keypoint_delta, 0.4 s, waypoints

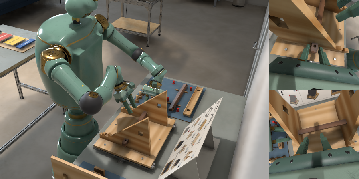R 8 889 1126, 45 87 -22, -43 0 -90, 40. L 96 952 1205, -27 77 -58, -91 0 42, 31. Base. Camera 1037, 1 56 83, 100 -2 0

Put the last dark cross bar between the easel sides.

R501500501498501498498499498 L505486510500500501500500500 B500500500
